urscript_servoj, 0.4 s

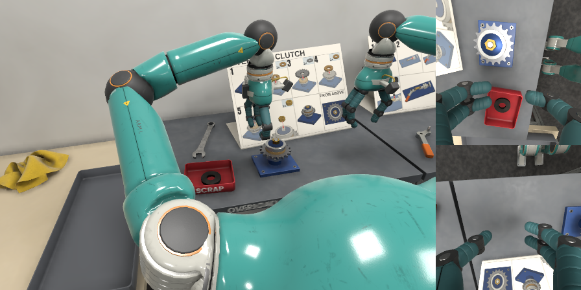R joints 133 91 -78 112 114 -100 -37, 445 -278 143, 0 0 -100, 0 100 0, 48, tips 0 -33 145, 12 32 147, -12 32 147. L joints 134 48 -68 99 -69 101 -95, 446 18 150, 1 0 -100, -100 -2 -1, 44, tips 0 31 130, 12 -30 130, -12 -30 130. Torso joints 356. Base. Camera -152 200 515, 83 -10 -54, -16 -98 -7
servoj([2.3165, 1.5824, -1.3594, 1.9587, 1.9982, -1.7503, -0.6380]) # right
rq_move(157) # right
set_thumb([0.000, -0.033, 0.145]) # right
set_index([0.012, 0.032, 0.147]) # right
set_middle([-0.012, 0.032, 0.147]) # right
servoj([2.3357, 0.8314, -1.1950, 1.7194, -1.2015, 1.7616, -1.6506]) # left
rq_move(167) # left
set_thumb([0.000, 0.031, 0.130]) # left
set_index([0.012, -0.030, 0.130]) # left
set_middle([-0.012, -0.030, 0.130]) # left
set_torso([0.356])
set_base([0.000, 0.000, 0.0000])

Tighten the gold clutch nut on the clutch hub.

servoj([2.3134, 1.5829, -1.3611, 1.9592, 1.9963, -1.7479, -0.6397]) # right
set_thumb([0.000, -0.034, 0.146]) # right
set_index([0.012, 0.033, 0.147]) # right
servoj([2.3579, 0.9751, -1.1582, 1.8438, -1.1084, 1.8001, -1.4501]) # left
rq_move(166) # left
set_middle([-0.012, -0.030, 0.131]) # left
set_torso([0.357])
